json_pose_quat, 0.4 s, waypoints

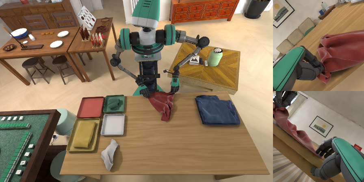R 393 -24 -9, 73 29 -62, 57 23 79, 40, tips 15 19 125, 21 75 125, 4 74 125, -12 75 122, -27 77 109. L 406 213 64, 27 -5 -96, -95 17 -27, 0, tips 14 -47 123, 21 -47 124, 4 -54 126, -13 -47 122, -28 -49 109. Base. Camera 1188 -31 1108, -61 -8 -79, -1 100 -9
{"right": {"position": [0.393, -0.024, -0.009], "rotation": [0.247, 0.503, 0.745, 0.362], "gripper": 0.040, "thumb": [0.015, 0.019, 0.125], "index": [0.021, 0.075, 0.125], "middle": [0.004, 0.074, 0.125], "ring": [-0.012, 0.075, 0.122], "little": [-0.027, 0.077, 0.109]}, "left": {"position": [0.406, 0.213, 0.064], "rotation": [0.088, -0.635, 0.760, -0.106], "gripper": 0.000, "thumb": [0.014, -0.047, 0.123], "index": [0.021, -0.047, 0.124], "middle": [0.004, -0.054, 0.126], "ring": [-0.013, -0.047, 0.122], "little": [-0.028, -0.049, 0.109]}, "base": [0.000, 0.000, 0.000]}

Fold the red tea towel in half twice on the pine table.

{"right": {"position": [0.389, -0.025, -0.010], "rotation": [0.247, 0.504, 0.745, 0.361], "thumb": [0.015, 0.020, 0.124]}, "left": {"gripper": 0.001, "thumb": [0.019, -0.072, 0.109], "index": [0.019, -0.034, 0.118], "middle": [0.005, -0.043, 0.120]}}
